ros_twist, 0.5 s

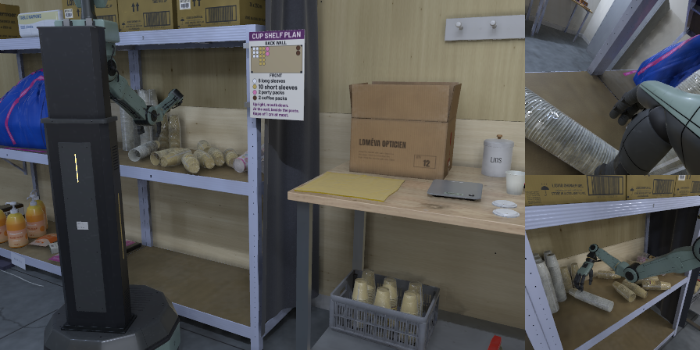R 718 41 954, 0 18 -98, -2 98 18, 80, tips 15 6 148, 28 107 150, 5 105 150, -16 101 146. Base. Camera -1814 -900 1326, 97 11 -23, 11 -99 -1

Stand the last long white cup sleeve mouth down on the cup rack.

twist: {linear: {x: 0.001, y: 0.007, z: -0.075}, angular: {x: -0.02, y: 0.00, z: -0.01}}
gripper: {position: 0.086}
thumb: {thumb_x: 0.010, thumb_y: -0.006, thumb_z: 0.002}
index: {index_x: 0.000, index_y: 0.003, index_z: 0.000}
middle: {middle_x: 0.000, middle_y: 0.007, middle_z: 0.000}
ring: {ring_x: 0.000, ring_y: 0.016, ring_z: 0.000}
cmd_vel: {linear: {x: 0.000, y: 0.000}, angular: {z: 0.000}}
